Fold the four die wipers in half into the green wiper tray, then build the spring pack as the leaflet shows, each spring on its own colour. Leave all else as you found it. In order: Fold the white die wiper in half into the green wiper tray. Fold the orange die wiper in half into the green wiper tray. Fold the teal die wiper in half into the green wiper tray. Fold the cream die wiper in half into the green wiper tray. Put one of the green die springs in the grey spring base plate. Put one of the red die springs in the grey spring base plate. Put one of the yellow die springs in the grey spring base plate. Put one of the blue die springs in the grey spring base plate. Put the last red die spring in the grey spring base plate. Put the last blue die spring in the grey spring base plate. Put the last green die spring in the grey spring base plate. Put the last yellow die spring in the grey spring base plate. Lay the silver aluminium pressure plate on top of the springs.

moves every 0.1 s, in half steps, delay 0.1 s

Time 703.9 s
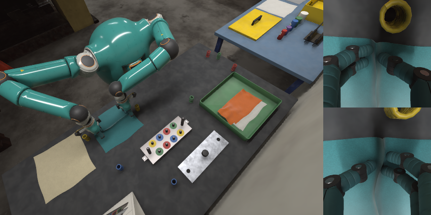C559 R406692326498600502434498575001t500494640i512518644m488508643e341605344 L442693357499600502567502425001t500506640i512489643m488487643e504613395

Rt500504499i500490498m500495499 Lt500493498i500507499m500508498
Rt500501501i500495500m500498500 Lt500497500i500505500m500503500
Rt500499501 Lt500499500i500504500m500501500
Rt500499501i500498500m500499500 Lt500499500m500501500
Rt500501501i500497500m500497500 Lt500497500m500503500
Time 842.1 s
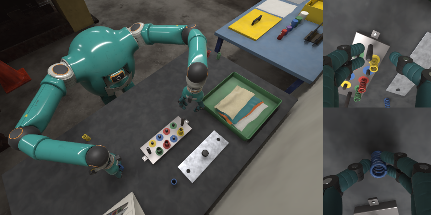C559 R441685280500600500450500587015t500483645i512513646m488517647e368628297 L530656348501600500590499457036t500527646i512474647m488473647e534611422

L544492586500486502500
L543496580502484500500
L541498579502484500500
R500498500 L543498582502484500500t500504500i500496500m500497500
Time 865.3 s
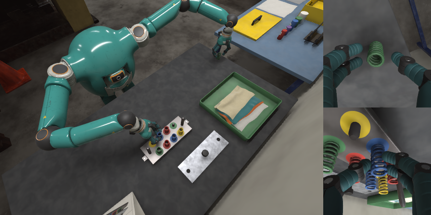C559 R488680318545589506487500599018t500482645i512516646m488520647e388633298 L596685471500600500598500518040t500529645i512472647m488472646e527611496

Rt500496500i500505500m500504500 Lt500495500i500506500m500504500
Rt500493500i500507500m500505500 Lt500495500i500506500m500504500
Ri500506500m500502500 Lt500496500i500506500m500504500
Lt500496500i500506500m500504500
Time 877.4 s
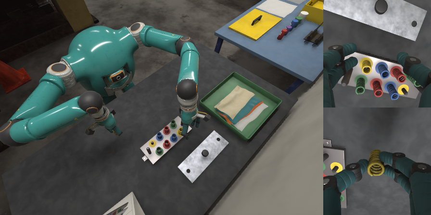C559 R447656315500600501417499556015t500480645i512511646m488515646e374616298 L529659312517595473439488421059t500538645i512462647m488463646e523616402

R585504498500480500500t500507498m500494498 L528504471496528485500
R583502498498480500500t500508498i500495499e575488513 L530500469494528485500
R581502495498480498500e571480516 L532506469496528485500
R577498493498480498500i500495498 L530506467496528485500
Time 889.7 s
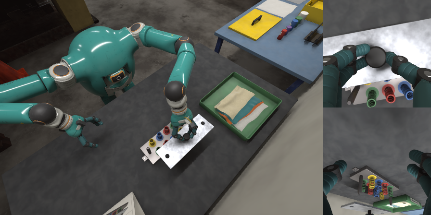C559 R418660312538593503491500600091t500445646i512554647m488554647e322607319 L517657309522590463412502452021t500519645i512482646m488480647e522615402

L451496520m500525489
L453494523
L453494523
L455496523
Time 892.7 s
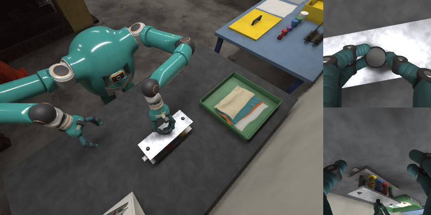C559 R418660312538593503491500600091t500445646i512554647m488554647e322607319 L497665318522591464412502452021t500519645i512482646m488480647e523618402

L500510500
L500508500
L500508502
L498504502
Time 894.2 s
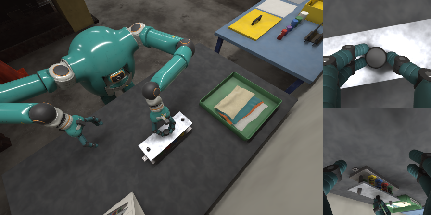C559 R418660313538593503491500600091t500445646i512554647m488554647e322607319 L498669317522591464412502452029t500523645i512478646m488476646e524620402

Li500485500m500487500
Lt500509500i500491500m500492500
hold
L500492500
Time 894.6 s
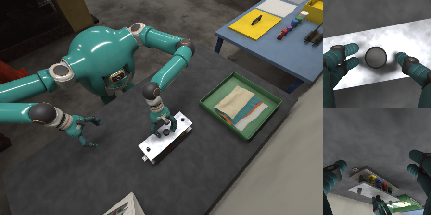C559 R418660313538593503491500600091t500445646i512554647m488554647e322607319 L498669317522591464412502452055t500537645i512465647m488464646e524620402

L498478502
L498460504
L495442509
L495434522
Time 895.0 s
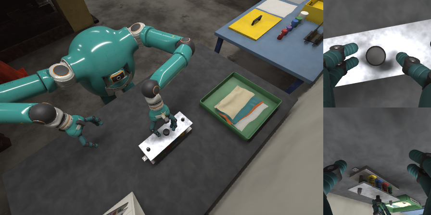C559 R418660313538593503491500600091t500445646i512554647m488554647e322607319 L497663318522591464412502452055t500537645i512465647m488464646e523616403

L495432540
L498444550500498502500e516464536
L500462552500494502500
L504478555502492502500t500508500i500491500m500491500
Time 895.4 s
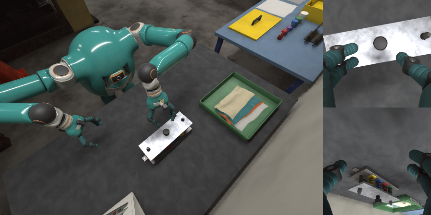C559 R418660313538593503491500600091t500445646i512554647m488554647e322607319 L496649327521591464413501451055t500537645i512465647m488464646e526608410

L507484559502492504500t500517500i500483500m500483500
L510486566502492504500t500524500i500476500m500476500
L514488570502492502500t500527500i500473500m500475500
L518488573502492502500t500524499i500480500m500480500
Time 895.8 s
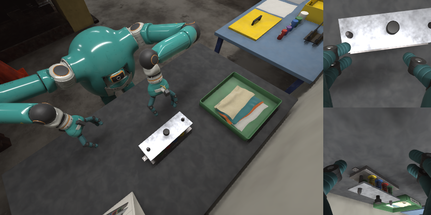C559 R418660313538593503491500600091t500445646i512554647m488554647e322607319 L498645343522591466416500446102t500560646i512441647m488441647e532606420

L523490577502490502500t500515500i500487500m500488500
L526490584502490504500i500492500m500492500
L526492590502492504500i500496500
L526496588502492502500e518492591
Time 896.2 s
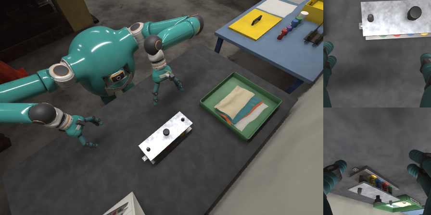C559 R418660313538593504491500600091t500445646i512554647m488554647e322607319 L503643358522592467420498441126t500575646i512427647m488427647e537606437

L528498584502492502500
L526498571502494502500
L521502559502496502500
L514502538
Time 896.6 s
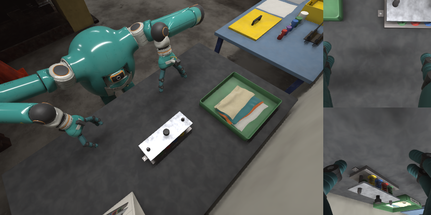C559 R418660313538593503491500600091t500445646i512554647m488554647e322607319 L509643376522592468423497437126t500575646i512426647m488426647e539605455

L506500517502498500500
hold
hold
hold
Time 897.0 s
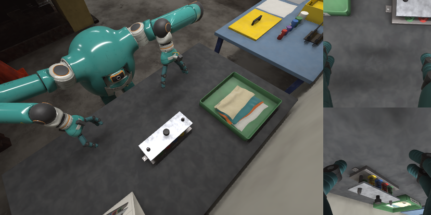C559 R418660313538593503491500600091t500445646i512554647m488554647e322607319 L510643379522593469423497436126t500575646i512426647m488426647e538605457

hold
hold
hold
hold
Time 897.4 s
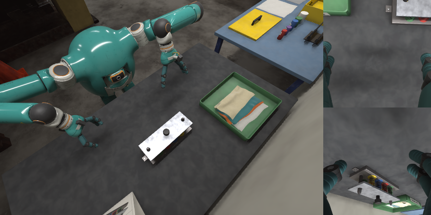C559 R418660313538593503491500600091t500445646i512554647m488554647e322607319 L510643379522593469424497436126t500575646i512426647m488426647e538605457

hold
hold
hold
hold
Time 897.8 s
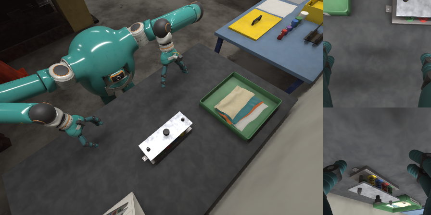C559 R418660313538593503491500600091t500445646i512554647m488554647e322607319 L510643379522593469424497436126t500575646i512426647m488426647e538605457

done
